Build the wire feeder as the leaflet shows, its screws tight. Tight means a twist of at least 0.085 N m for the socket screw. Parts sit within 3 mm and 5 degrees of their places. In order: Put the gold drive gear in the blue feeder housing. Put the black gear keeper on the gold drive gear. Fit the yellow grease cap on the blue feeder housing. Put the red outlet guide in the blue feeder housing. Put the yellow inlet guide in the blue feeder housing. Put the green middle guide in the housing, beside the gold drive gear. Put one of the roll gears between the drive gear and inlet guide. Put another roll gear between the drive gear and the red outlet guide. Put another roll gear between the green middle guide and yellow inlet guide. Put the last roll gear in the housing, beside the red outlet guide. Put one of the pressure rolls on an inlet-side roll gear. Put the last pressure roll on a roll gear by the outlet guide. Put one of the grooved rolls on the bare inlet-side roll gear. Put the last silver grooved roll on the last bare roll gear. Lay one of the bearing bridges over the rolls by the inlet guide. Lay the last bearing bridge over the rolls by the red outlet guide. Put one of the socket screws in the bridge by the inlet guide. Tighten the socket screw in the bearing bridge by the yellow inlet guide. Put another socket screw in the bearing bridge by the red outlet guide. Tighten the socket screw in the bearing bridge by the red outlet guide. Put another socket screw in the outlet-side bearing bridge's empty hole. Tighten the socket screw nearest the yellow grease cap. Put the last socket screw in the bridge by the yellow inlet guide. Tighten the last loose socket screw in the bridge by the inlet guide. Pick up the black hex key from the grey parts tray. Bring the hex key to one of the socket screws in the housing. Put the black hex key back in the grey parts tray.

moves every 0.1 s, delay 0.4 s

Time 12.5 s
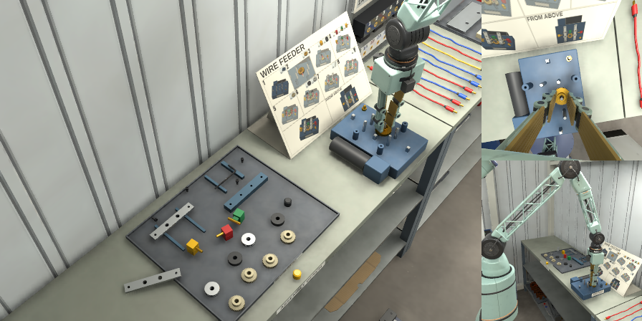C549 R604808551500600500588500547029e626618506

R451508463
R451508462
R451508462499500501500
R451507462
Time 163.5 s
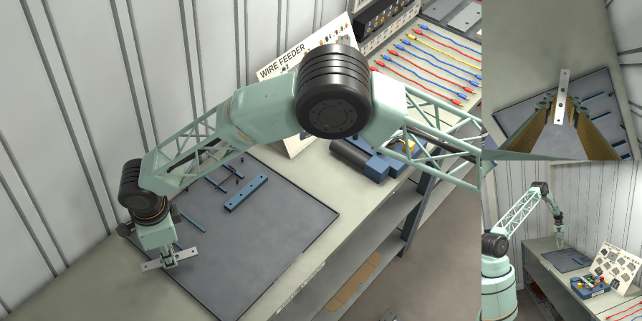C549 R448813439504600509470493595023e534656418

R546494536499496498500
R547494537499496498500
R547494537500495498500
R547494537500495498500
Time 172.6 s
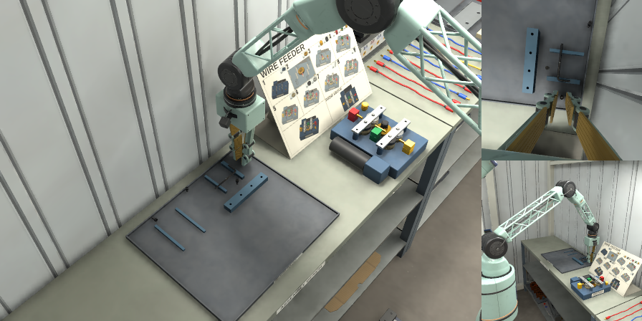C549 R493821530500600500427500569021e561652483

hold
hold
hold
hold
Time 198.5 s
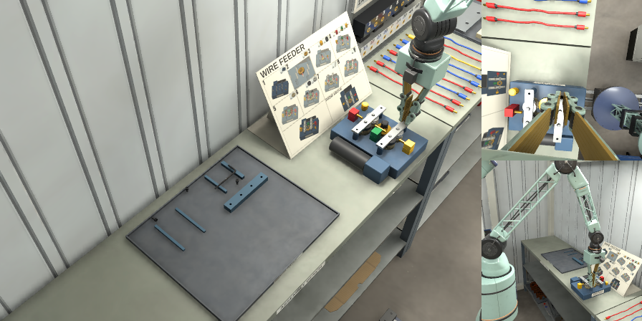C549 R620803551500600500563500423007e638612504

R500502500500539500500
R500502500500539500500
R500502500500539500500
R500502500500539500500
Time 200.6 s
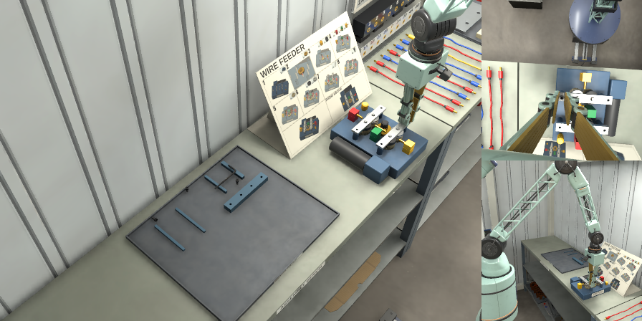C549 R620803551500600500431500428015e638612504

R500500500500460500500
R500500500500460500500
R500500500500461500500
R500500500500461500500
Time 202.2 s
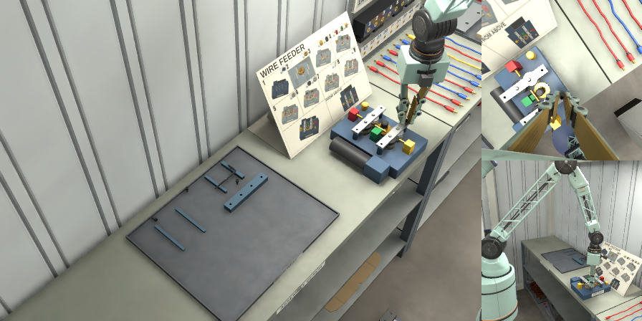C549 R620803551500600500599500512015e638612504

R500500500500461500500
R501500500500461500500
R500500500500461500500
R500500500500461500500
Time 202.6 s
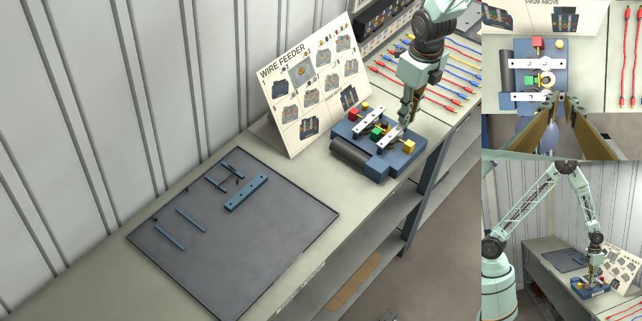C549 R620803551500600500574500567015e638612504

R500500500500461500500
R500500500500460500500
R500500500500460500500
R500500500500461500500
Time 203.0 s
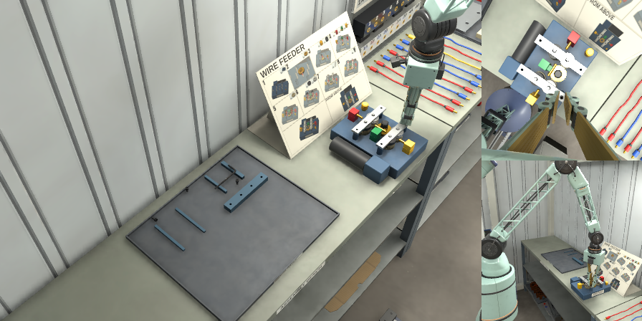C549 R620803551500600500522500598015e638612504

R500500500500461500500
R500500500500461500500
R500500500500461500500
R500500500500460500500
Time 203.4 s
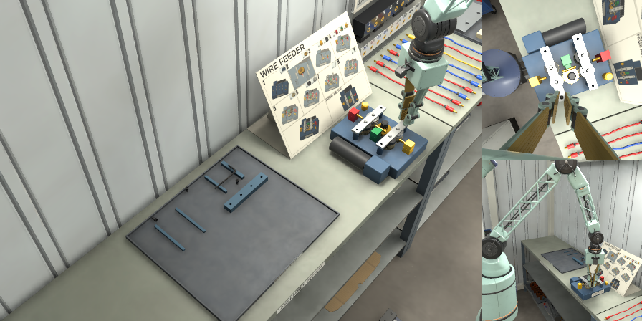C549 R620803551500600500462500592015e638612504

R500500500500460500500
R500500500500461500500
R500500500500461500500
R500500500500466500485
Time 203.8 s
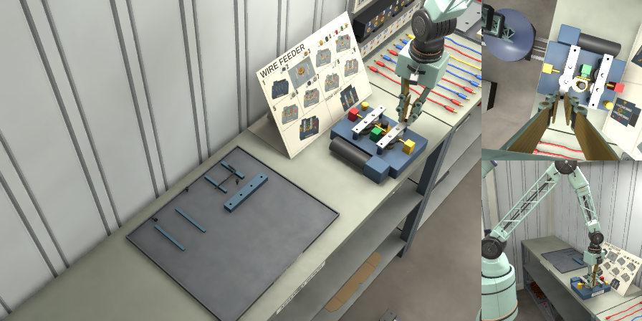C549 R620803551500600500416500554015e638612504

R500500500500481500500
hold
hold
hold
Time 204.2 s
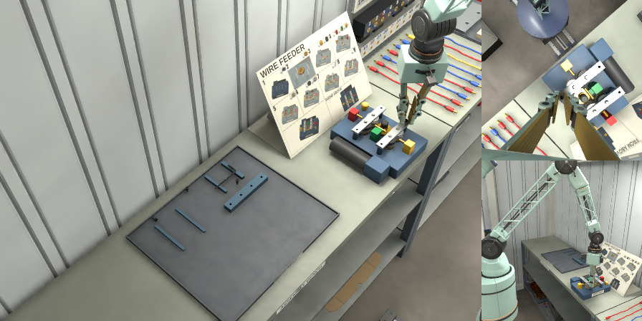C549 R620803551500600500400500496015e638612504

hold
hold
hold
R500500500500517500500
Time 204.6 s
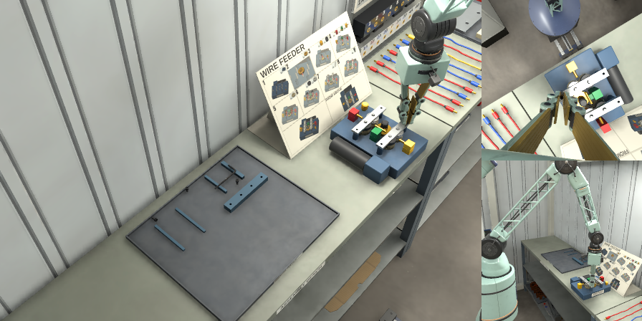C549 R620803551500600500401500486008e638612504

R500500500500534500500
R500500500500539500500
R500500500500539500500
R500500500500539500500
R500500500500539500500
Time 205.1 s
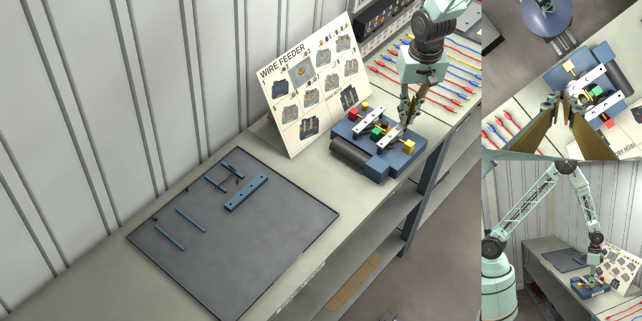C549 R620803551500600500400500505008e638612504

R500500500500539500500
R500500500500540500500
R500500500500540500500
R500500500500539500500
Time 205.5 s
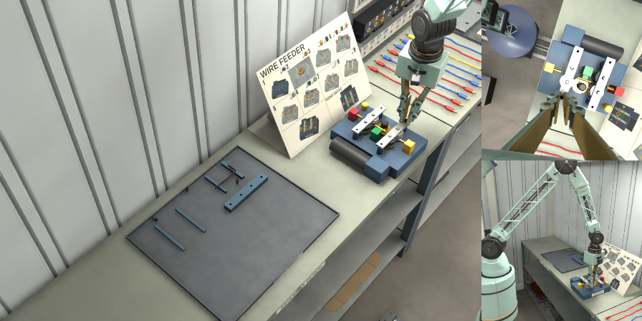C549 R620803551500600500421500561008e638612504

R500500500500539500500
R500500500500539500500
R500500500500539500500
R500500500500540500500
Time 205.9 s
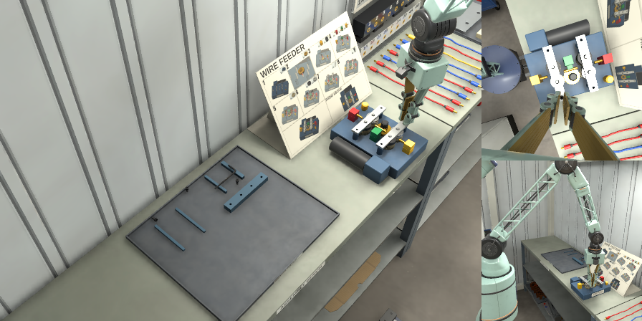C549 R620804551500600500470500596008e638612504

R500500500500540500500
R500500500500539500500
R500500500500539500500
R500500500500540500500
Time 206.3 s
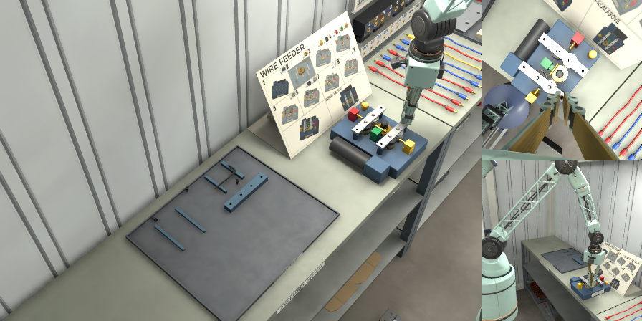C549 R620804551500600500530500595008e638612504

R500500500500539500500
R500500500500539500500
R500500500500539500500
R500500500500539500500
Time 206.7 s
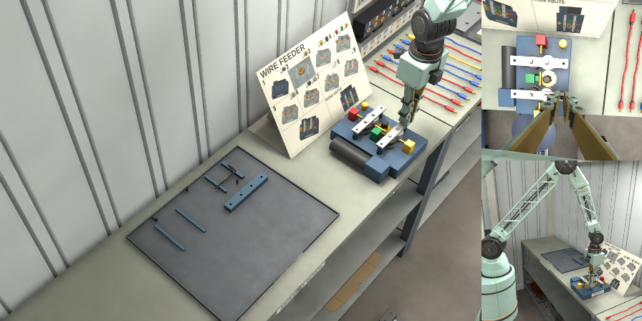C549 R620804551500600500580500560008e638612504

R500501500500540500500
R500501500500540500500
R500501500500539500500
R500501500500539500500
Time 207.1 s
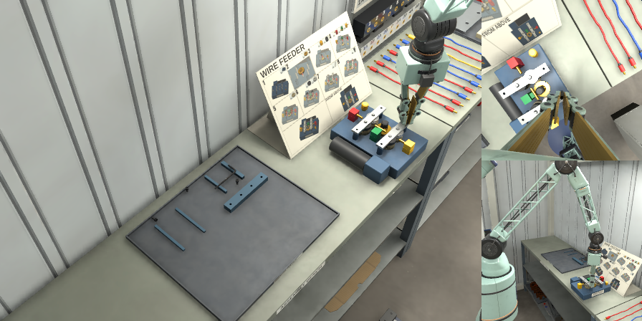C549 R620804551500600500600500504008e638612504

R500501500500540500500
R500501500500540500500
R500501500500539500500
R500501500500539500500
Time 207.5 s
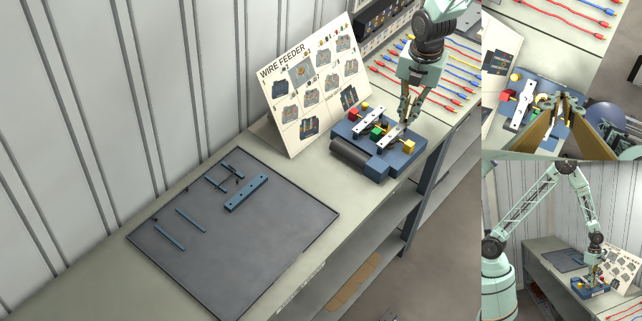C549 R620804551500600500588500452008e638612504

R500501500500539500500
R500501500500539500500
R500501500500539500500
R500501500500540500500
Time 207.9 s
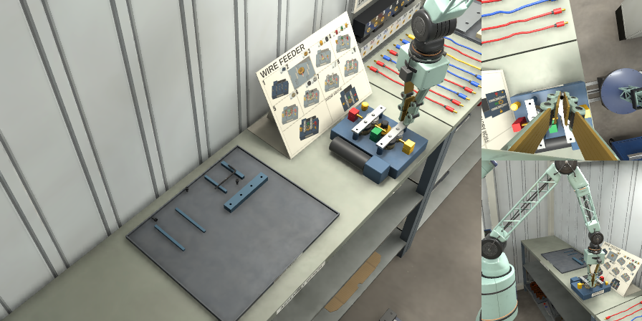C549 R620804551500600500537500407008e638612504

R500501500500540500500
R500501500500539500500
R500501500500539500500
R500501500500534500510
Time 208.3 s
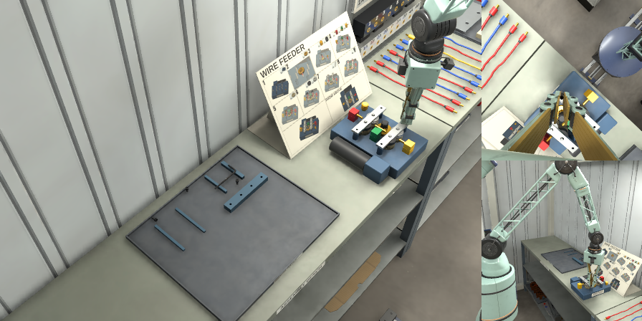C549 R620804551500600500477500403008e638612504

R500501500500519500506
hold
R500501500500500500500
hold
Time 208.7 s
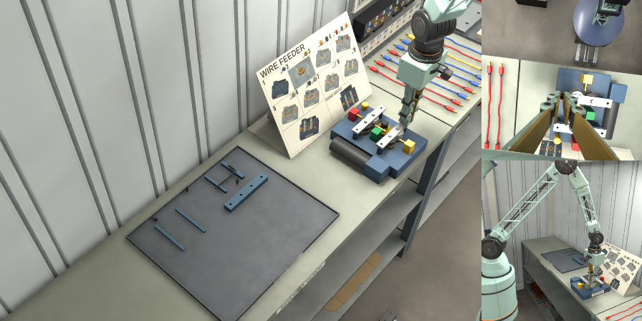C549 R620804551500600500426500433008e638612504

hold
R500500500500483500500
R500500500500466500500
R500500500500460500500
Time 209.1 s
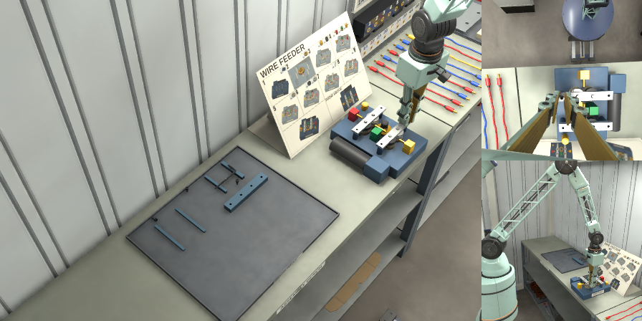C549 R620804551500600500419500441015e638612504

R500500500500460500500
R500500500500460500500
R500500500500460500500
R500500500500460500500
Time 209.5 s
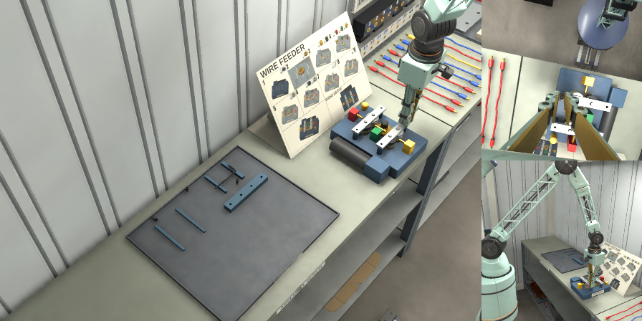C549 R620804551500600500443500418015e638612504

R500500500500461500500
R500500500500461500500
R500500500500461500500
R500500500500461500500
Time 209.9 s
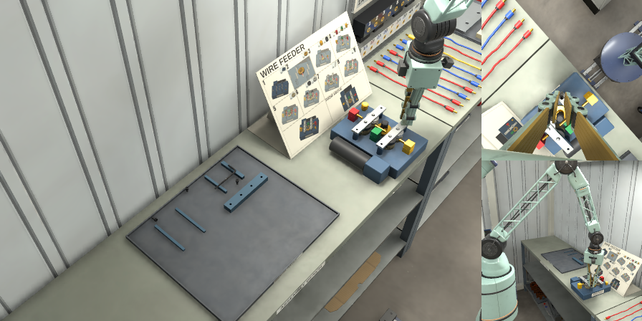C549 R620804551500600500501500400015e638612504

R500500500500460500500
R500500500500460500500
R500500500500461500500
R500500500500461500500
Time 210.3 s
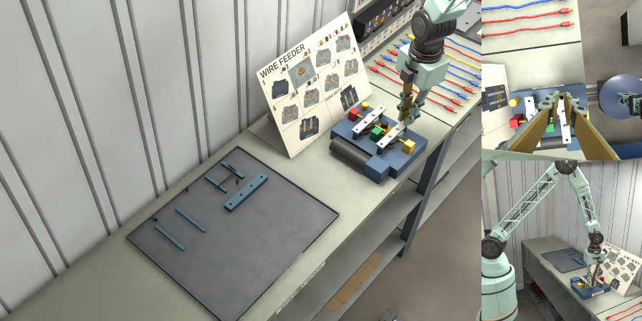C549 R620804551500600500558500419015e638612504

R500499500500461500500
R500499500500461500500
R500500500500460500500
R500501501500460500500
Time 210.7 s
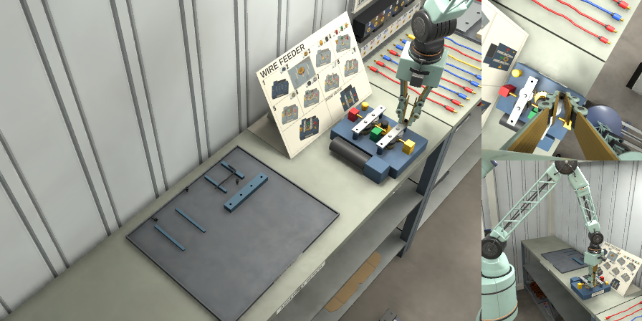C549 R620804551500600500594500467015e638612504

R500500500500461500500
R500500500500461500500
R500500500500461500500
R500500500500461499500
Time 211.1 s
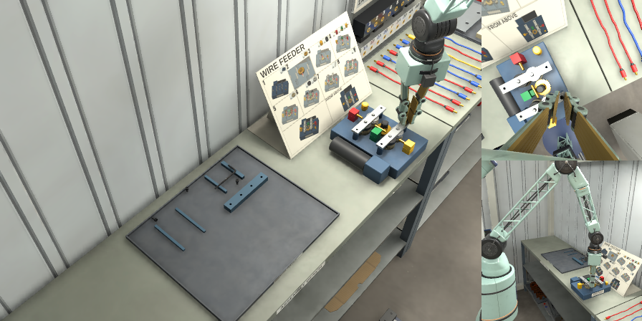C549 R620804551500600500596500528015e638612504

R500500500500460500500
R500500500500460500500
R501500500500461500500
R500499500500461500500
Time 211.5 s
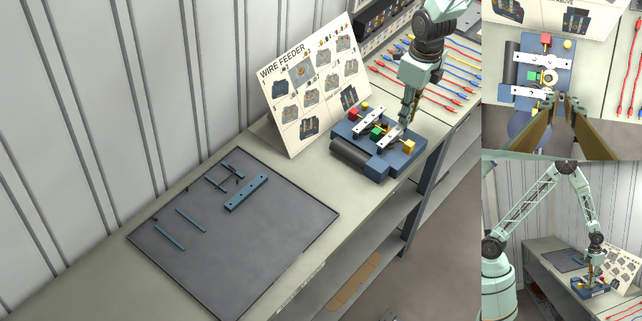C549 R620804552500600500569500573015e638612504

R500500500500461500500
R500500500500461500500
R500500500500461500500
R500500500500460500500
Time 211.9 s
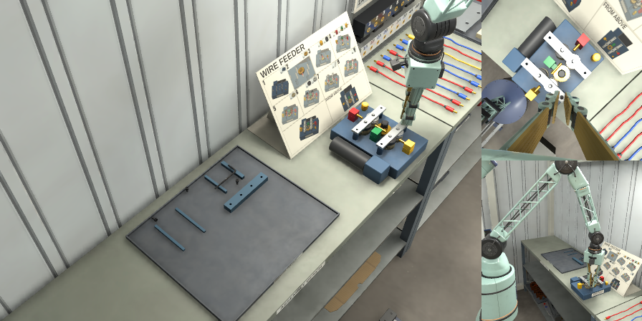C549 R620804551500600500507500600015e638612504

R499500500500460500500
R500500500500461500500
R500500500500461500500
R500500500500461500500
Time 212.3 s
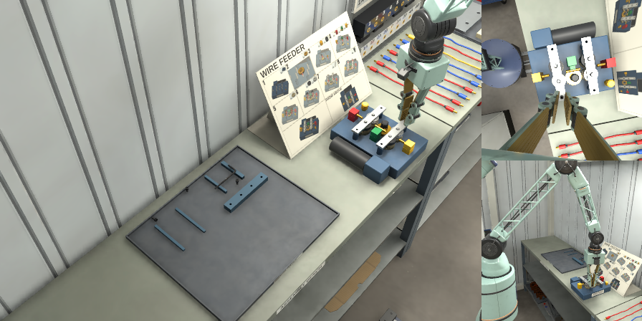C549 R620804551500600500448500586015e638612504

R500500500500460500500
R500500500500460501500
R500500500500466501485
R500499500500482500500
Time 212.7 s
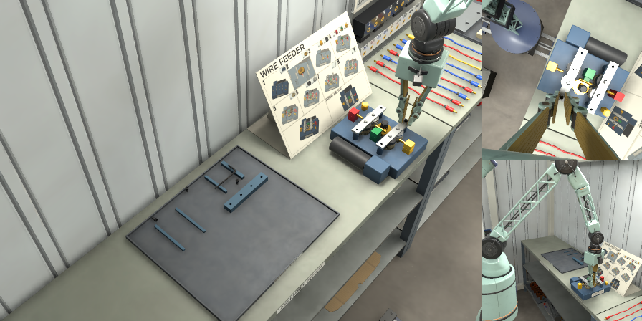C549 R620804551500600500408500540015e638612504

R500499500500495500500
hold
hold
hold
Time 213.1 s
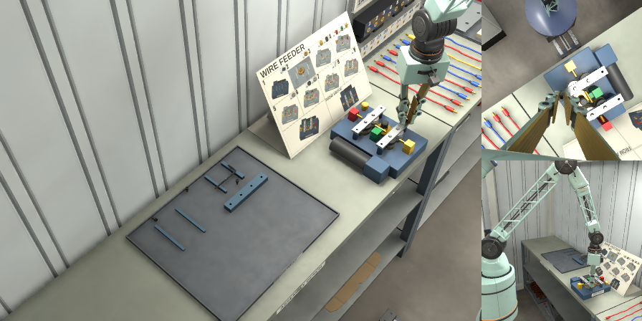C549 R620804551500600500400500490015e638612504

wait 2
R500501500500517500500
R500501500500534500500
R500501500500539500500
R500501500500540500500
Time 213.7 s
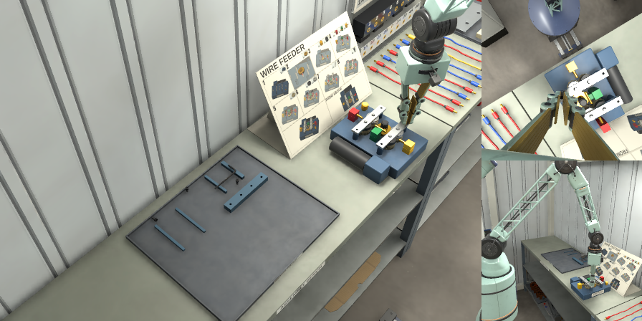C549 R620803551500600500401500486007e638612504

R500500500500540500500
R500500500500540500500
R500500500500539500500
R500500500500539500500
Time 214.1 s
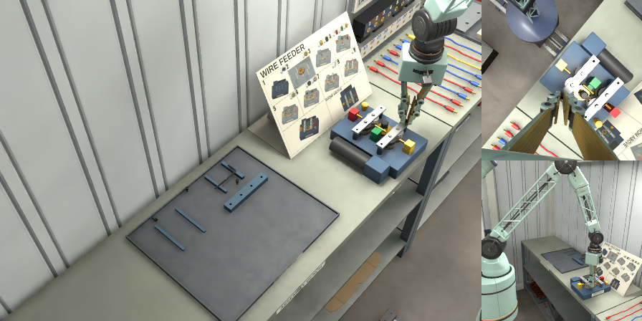C549 R620803551500600500404500526007e638612504

R500500500500539500500
R500500500500539500500
R500500500500540500500
R500500500500540500500
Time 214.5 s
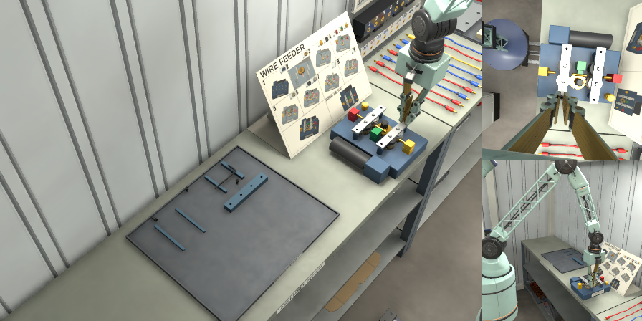C549 R620803551500600500437500577007e638612504

R500500500500539500500
R500500500500539500500
R500500500500539500500
R500500500500539500500
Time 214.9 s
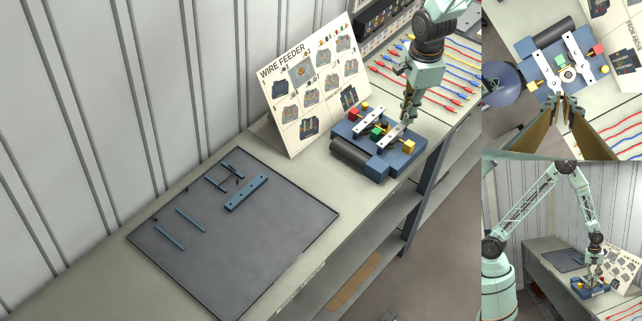C549 R620803551500600500493500600007e638612504

R500500500500539500500
R500500500500540500500
R500500500500540500500
R500500500500539500500
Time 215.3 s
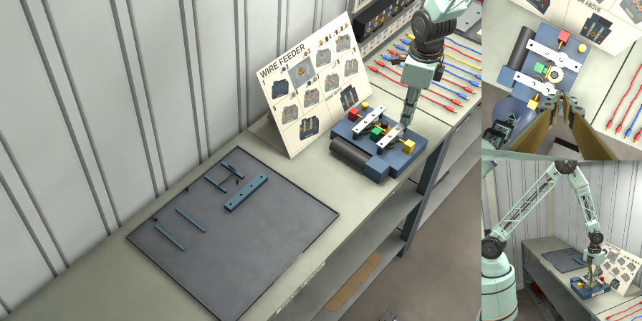C549 R620803551500600500551500586007e638612504

R500500500500539500500
R500500500500539500500
R500500500500540501500
R500500500500540501500
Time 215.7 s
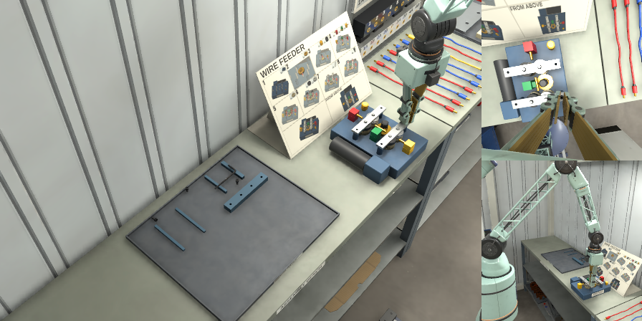C549 R620803551500600500588500547007e638612504

R500500500500539500500
R500500500500539499500
R500500500500539500500
R500500500500540501500
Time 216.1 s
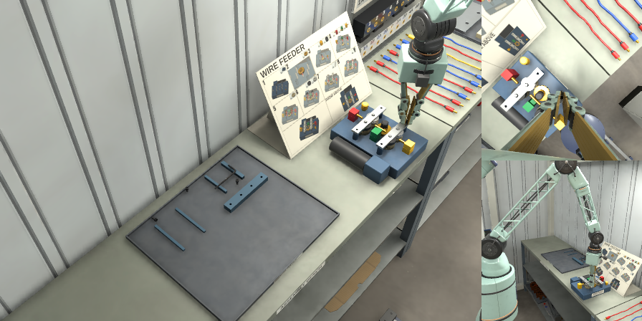C549 R620803551500600500598500480007e638612504

R500500500500540501500
R500500500500539499500
R500500500500539500500
R500500500500540501500
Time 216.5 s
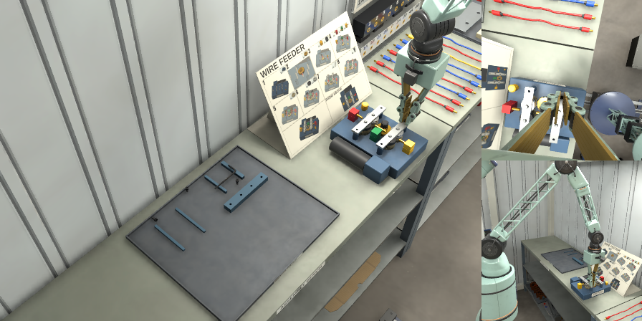C549 R620803551501600500569500428007e637612504

R500500500500540501500
R500500500500540499500
R500500500500540499500
R500500500500540502500
